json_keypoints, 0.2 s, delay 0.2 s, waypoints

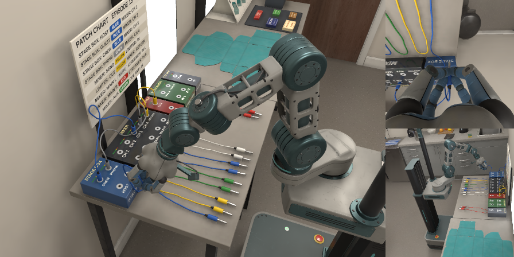R 544 314 974, 43 6 -90, 63 69 35, 7, tips 0 -8 158, 11 0 158, 0 18 156, -19 0 156. Base. Camera 215 845 1758, 24 -69 -68, -94 -35 2
{"arm": {"points": [492.6, 306.6, 1082.1, 535.8, 304.3, 969.4, 553.0, 323.2, 978.8], "thumb": [0.0, -8.1, 157.6], "index": [10.6, 0.0, 158.0], "middle": [0.0, 18.1, 156.4], "ring": [-18.8, 0.0, 156.0]}, "base": [0.0, 0.0, 0.000]}

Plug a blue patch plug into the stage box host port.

{"arm": {"points": [508.7, 312.2, 1068.1, 577.4, 306.0, 969.4, 588.4, 320.1, 978.2], "thumb": [0.0, -0.1, 153.2], "index": [-2.5, 0.0, 150.3], "middle": [0.0, 8.5, 152.0], "ring": [-9.9, 0.0, 151.8]}, "base": [-0.3, 0.0, 0.000]}
